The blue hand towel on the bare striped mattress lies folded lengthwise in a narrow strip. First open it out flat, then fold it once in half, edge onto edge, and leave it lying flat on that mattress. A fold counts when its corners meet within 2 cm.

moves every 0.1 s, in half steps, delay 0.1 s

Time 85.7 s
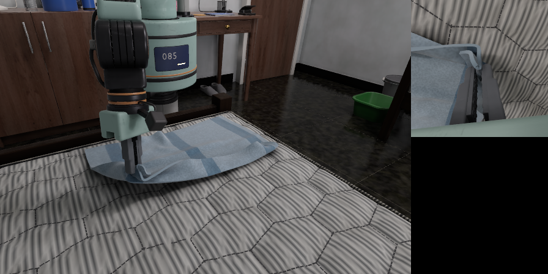C531 R470581339503597475446480418006e453464426

R504526471493542487500
R502526473495542489500
R503528477497540488500
R502528481498532490500
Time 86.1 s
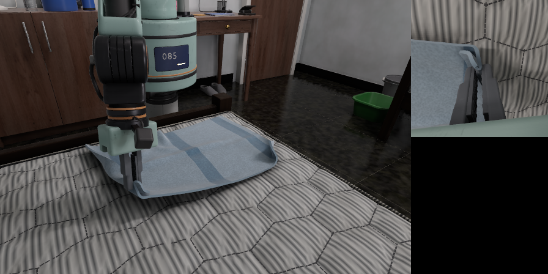C531 R471585334503596471425483436006e456472425

R501532485498524492500
R501534487497514495500
R502536489497508497500
R499526494
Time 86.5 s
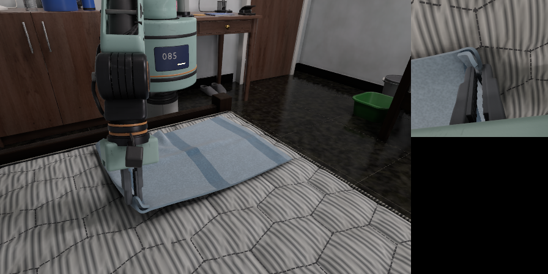C531 R471591331503595469416486448006e457480425

R500512498500502500500
R500500500
hold
hold
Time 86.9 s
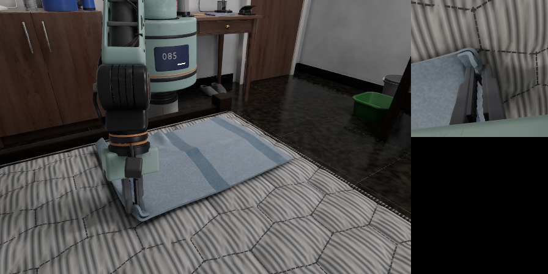C531 R471594330503595469415486449006e457482425

R500498500500500500512
hold
hold
hold
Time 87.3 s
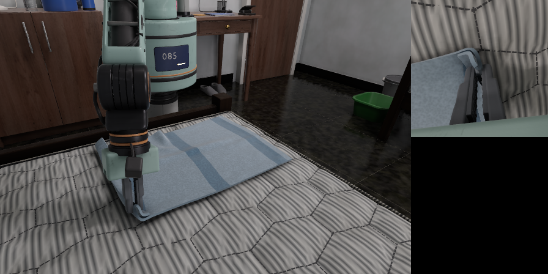C531 R471594330503595469415486449016e457482425

R500500500500500500522
R500496502
R501494506500500500527
R504496507
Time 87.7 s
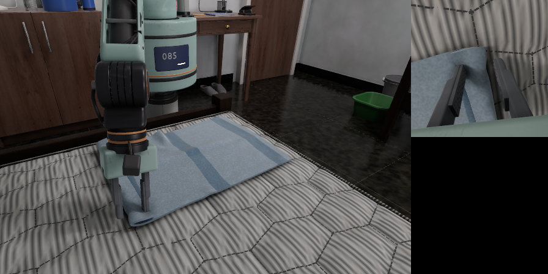C531 R471592330503595469415486449041e457480425

R504498509
R504498509
R502494508
R501494506
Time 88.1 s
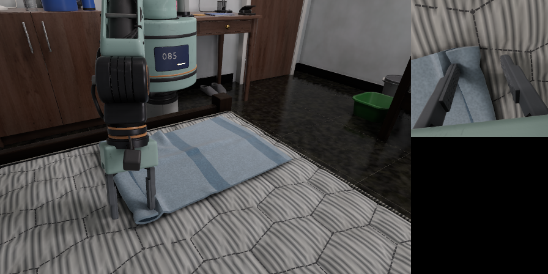C531 R471591331503595469415486449055e457477425

hold
hold
hold
R504492509
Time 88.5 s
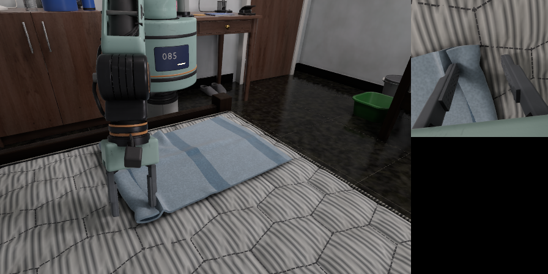C531 R471590331503595469415486449056e457476425

R510486518
R516486527
R519494529
R514506528
